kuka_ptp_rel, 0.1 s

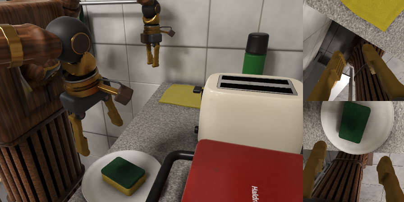R joints 105 46 79 116 101 75 -94, 414 -145 155, 1 17 -98, -30 -94 -17, 85. L joints 143 -10 -39 124 49 -41 -23, 347 387 148, -1 -1 -100, 72 -69 0, 30. Torso joints 385. Camera 663 -480 430, -32 83 -45, 94 34 -5

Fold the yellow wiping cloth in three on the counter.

R: PTP_REL {A1 0.16, A2 0.12, A3 -0.01, A4 0.12, A5 0.13, A6 0.07, A7 -0.01}
L: PTP_REL {A1 -1.75, A2 0.81, A3 0.26, A4 -0.77, A5 1.94, A6 1.01, A7 2.41}
